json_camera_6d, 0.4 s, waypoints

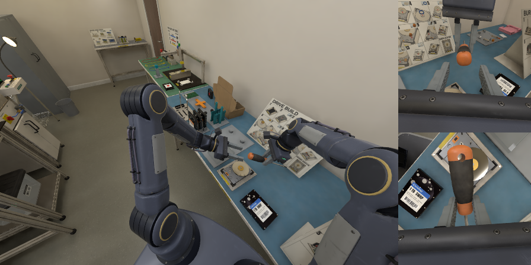R 317 133 640, -25 65 72, 16 -71 69, 26. L 195 98 632, 95 29 7, -16 70 -69, 50. Camera 736, 0 -70 -72
{"right": {"position": [0.317, 0.133, 0.640], "rotation": [-0.954, -0.290, -0.077, 0.159, -0.706, 0.690], "gripper": 0.026}, "left": {"position": [0.195, 0.098, 0.632], "rotation": [0.256, -0.650, -0.716, -0.163, 0.701, -0.694], "gripper": 0.050}}

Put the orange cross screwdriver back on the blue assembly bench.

{"right": {"position": [0.329, 0.142, 0.637], "rotation": [-0.949, -0.314, -0.022, 0.215, -0.697, 0.684], "gripper": 0.017}, "left": {"position": [0.196, 0.094, 0.628], "rotation": [0.260, -0.647, -0.717, -0.167, 0.702, -0.693], "gripper": 0.050}}
